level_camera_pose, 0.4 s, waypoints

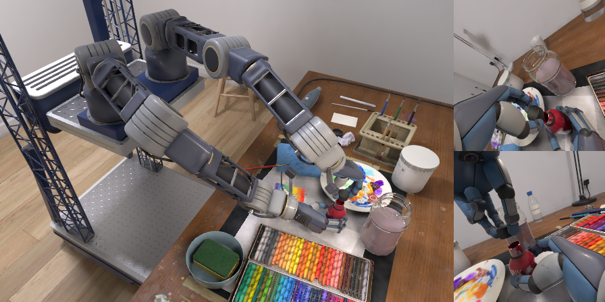R 279 696 532, 85 34 40, 43 -1 -90, 39, tips 14 13 104, 20 64 105, 6 65 105, -9 36 47. L 282 620 535, 0 100 1, -97 0 -26, 20, tips 12 -23 104, 20 -56 105, 5 -55 104, -9 -36 47. Camera 734, 0 67 75, 100 1 0
R570674383585534540543499410039t500500500i500500500m500500500r500500500 L571655384500600501403500474020t500500500i500500500m500500500r500500500

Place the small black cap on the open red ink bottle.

R570675383585535539542500409024t500535488i498482496m498481494r500499500 L570657383500600501403501475005t501488497i499508498m500505498r500501501
